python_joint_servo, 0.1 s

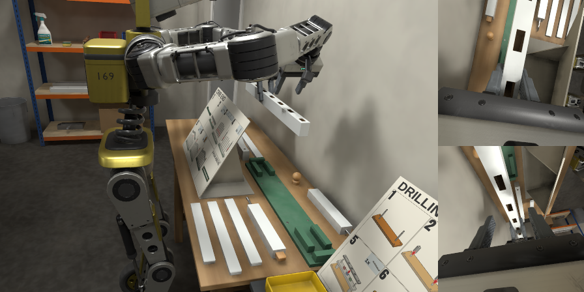R joints 110 51 -98 95 -54 75 -49, 460 -149 359, 0 53 -85, -100 -1 0, 60. L joints 96 34 -93 95 -70 64 -31, 464 24 283, 1 -49 -87, -100 -1 0, 28. Torso joints 476. Base. Camera 43 -1019 588, 22 88 -41, 98 -21 5
right.servo_j([1.911, 0.896, -1.705, 1.660, -0.937, 1.302, -0.849])
right.gripper.move(0.060)
left.servo_j([1.681, 0.586, -1.622, 1.662, -1.221, 1.122, -0.542])
left.gripper.move(0.028)
torso.move(0.476)
base.move(0.000, 0.000, 0.000)

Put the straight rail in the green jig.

right.servo_j([1.911, 0.897, -1.706, 1.661, -0.937, 1.301, -0.849])
left.servo_j([1.688, 0.463, -1.615, 1.618, -1.242, 1.097, -0.461])
left.gripper.move(0.000)
